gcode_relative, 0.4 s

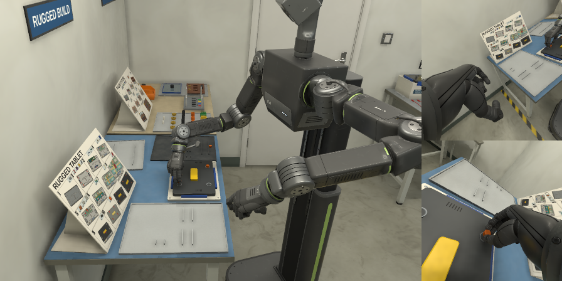R 443 -188 54, -3 7 -100, 51 86 5, 9, tips 13 29 104, 20 51 106, 5 49 105, -9 35 47, -18 35 43. L 401 374 306, -13 -28 -95, -91 42 0, 26, tips 13 -13 90, 13 -66 92, 6 -36 62, -8 -34 55, -18 -32 50. Base. Camera 729 1010 875, -30 -84 -46, -95 32 3

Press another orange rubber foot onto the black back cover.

T1 G91 G1 X0.5 Y-0.2 Z-0.8 A0.0 B0.0 C0.0 S0.0
T2 G91 G1 X0.0 Y0.0 Z0.0 A0.0 B0.0 C0.0 S25.3
